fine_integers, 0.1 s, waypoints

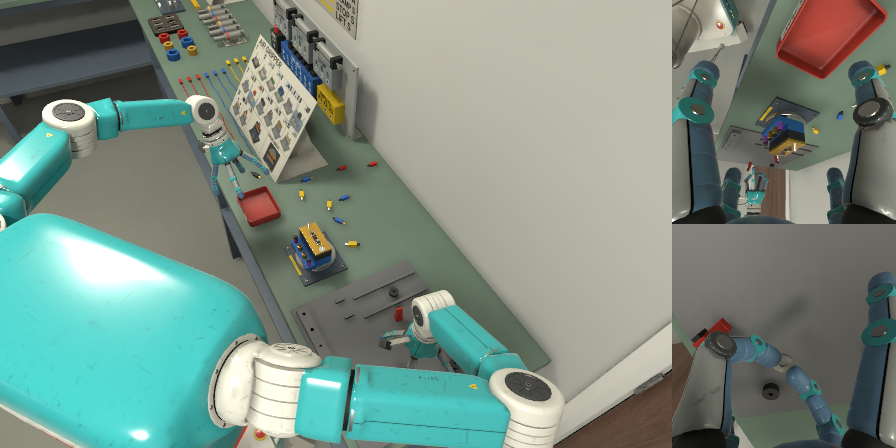R 330 -442 64, 0 0 -100, 99 -15 0, 11, tips 0 -13 110, 85 0 117, 0 12 110, -87 0 116. L 567 137 168, -8 -44 -90, 81 49 -32, 126, tips 0 73 123, 73 0 123, 0 -73 123, -73 0 123. Base. Camera -145 -409 1057, 59 22 -77, 39 -92 3
32994,-44150,6370,23742,20508,-25,1103,0,-1251,11046,8476,0,11720,0,1193,11040,-8664,0,11637,56662,13672,16766,13687,25980,-6568,12610,0,7271,12312,7279,0,12309,0,-7279,12309,-7278,0,12309,0,0,0

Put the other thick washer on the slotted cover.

37292,-36748,8049,23092,21268,-18,0,0,-1112,10871,8122,0,11896,0,693,10740,-8613,0,11673,56713,13642,16758,13764,25968,-6522,12610,0,7273,12311,7281,0,12308,0,-7281,12308,-7280,0,12308,-77,-13,12
